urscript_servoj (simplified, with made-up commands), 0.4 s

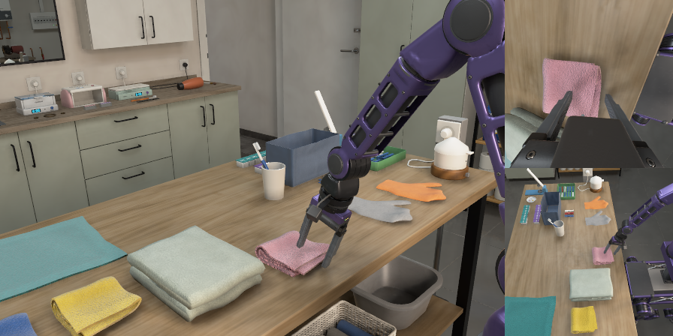R joints 9 17 5 128 7 16 74, 468 -27 34, 33 3 -94, -94 -7 -33, 63. Torso joints 54. Camera -108 663 554, 70 -63 -33, -68 -74 -4
servoj([0.1657, 0.2911, 0.0821, 2.2369, 0.1283, 0.2829, 1.2919])
rq_move(54)
set_torso([0.054])

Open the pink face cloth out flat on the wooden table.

servoj([0.1679, 0.3140, 0.0847, 2.2418, 0.1324, 0.2556, 1.2861])
